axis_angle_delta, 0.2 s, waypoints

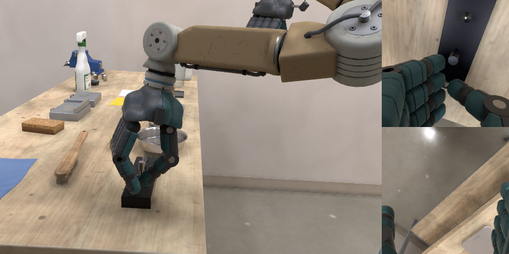R 623 23 275, 0 0 -100, 0 100 0, 156, tips 0 -96 181, 43 93 184, 14 93 184, -14 93 184, -43 93 184. L 473 683 67, 3 22 -97, -50 -84 -21, 2, tips 0 17 179, 43 -11 183, 14 -11 183, -14 -11 183, -43 -11 183. Camera -35 1062 388, 66 -68 -32, -70 -71 6

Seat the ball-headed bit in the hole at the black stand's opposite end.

right rotation: 0.58 -0.72 0.38 0.1
left position: -0.1 -0.1 0.0; gripper: 0.0; thumb: 0.0 -1.1 -0.5; index: 0.0 0.5 -0.2; middle: 0.0 0.6 -0.3; ring: 0.0 0.5 -0.2; little: 0.0 0.5 -0.2
